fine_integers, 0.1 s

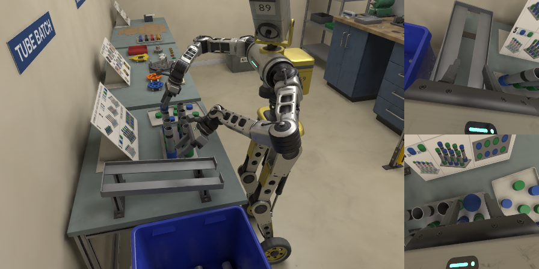R 528 -131 1007, 50 3 -87, 7 -100 0, 56. L 476 266 1000, 76 5 -65, 6 -100 0, 53. Base. Camera 482 1165 1665, -9 -83 -55, -99 13 -4
52754,-13110,100695,-30162,-999,-8090,5639,47629,26593,99987,-28230,-851,-13103,5256,0,0,0

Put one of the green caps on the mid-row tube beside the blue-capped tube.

53571,-15108,102395,-30159,-997,-8095,5639,47619,26592,99989,-28229,-851,-13106,5256,11,1,1
